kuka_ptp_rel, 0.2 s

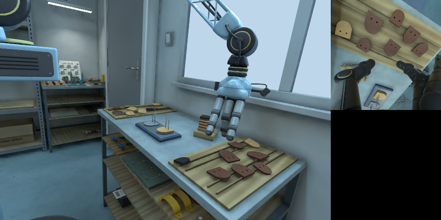R joints -7 57 -47 103 54 48 89, 651 -300 111, -2 -1 -100, -91 -40 2, 58, tips 0 -42 176, 30 125 157, 0 40 178, -30 122 159. Torso joints 553. Base. Camera 134 -631 307, 57 78 -25, 81 -58 7

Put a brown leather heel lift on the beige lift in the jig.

PTP_REL {A1 2.02, A2 2.90, A3 -1.28, A4 -5.23, A5 0.26, A6 3.79, A7 8.00}
GRIP(58.3)
